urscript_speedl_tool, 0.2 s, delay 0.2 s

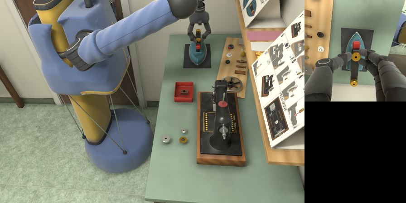R 195 865 1383, 1 100 0, -99 1 12, 17, tips 0 -20 177, 15 18 178, -15 19 178. Base. Camera 1801, -7 70 71, 100 9 0

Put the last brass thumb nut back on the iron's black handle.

speedl(in_tool([0.005, -0.001, 0.000, -0.04, 0.00, 1.66]), a=5)
rq_move(253)
set_thumb([0.000, 0.000, 0.000])
set_index([0.000, 0.000, 0.000])
set_middle([0.000, 0.000, 0.000])
set_base([0.000, 0.000, 0.00])
